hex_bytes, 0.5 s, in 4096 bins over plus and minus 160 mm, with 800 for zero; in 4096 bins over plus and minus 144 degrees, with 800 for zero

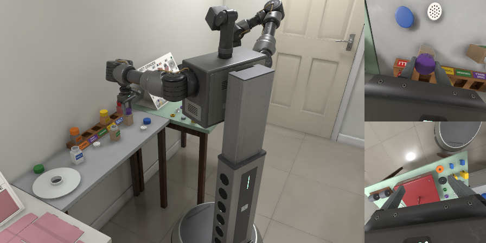R 301 734 1793, 0 100 0, -59 0 -81, 110. L -331 899 1651, 0 100 0, -53 -1 -85, 46. Base. Camera 996, 0 51 86, 100 0 0

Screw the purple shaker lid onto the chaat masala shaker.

8008008008008008000007FF7FE84F805801915B35800800800
